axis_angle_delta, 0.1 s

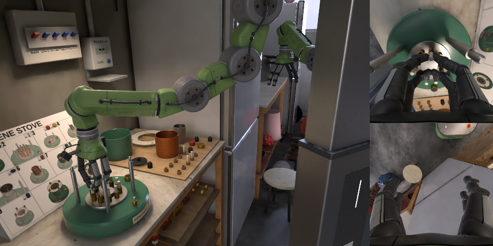R 465 -295 271, 0 0 -100, 0 100 0, 126, tips 18 -74 147, 18 74 147, -18 74 147, -18 -74 147. L 179 696 113, 0 0 -100, 88 48 -1, 4, tips 18 9 147, 18 -11 147, -18 -5 146, -18 6 146. Base. Camera -591 726 542, 87 -37 -33, -41 -91 -4

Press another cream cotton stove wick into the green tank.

right position: 0.0 0.0 0.0
left position: 0.0 0.0 -0.6; rotation: 0.81 -0.58 -0.04 0.1; gripper: 0.0; thumb: 0.0 -1.0 -0.4; index: 0.0 1.6 -0.7; middle: 0.0 1.1 -0.5; ring: 0.0 -1.1 -0.5
base: 0.0 0.0 0.0
